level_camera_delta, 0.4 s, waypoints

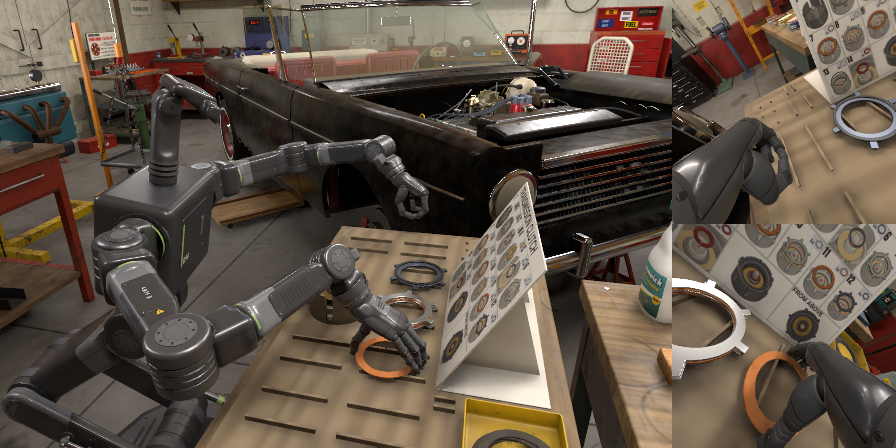R 84 618 775, 1 100 -2, 96 -1 -26, 96, tips 15 -21 118, 21 112 121, 4 110 124, -12 106 121, -28 103 103. L 200 548 1279, -6 97 -23, -96 0 27, 0, tips 17 -41 106, 20 -50 107, 7 -44 68, -10 -42 60, -22 -41 54. Base. Camera 642, -1 40 92, 100 3 0

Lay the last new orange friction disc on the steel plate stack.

R500499499500500500500t499508503i500493503m500496502r500498501l500499501 L500500500t501498499i500501499m500500499r500500499l500500499 B500500500
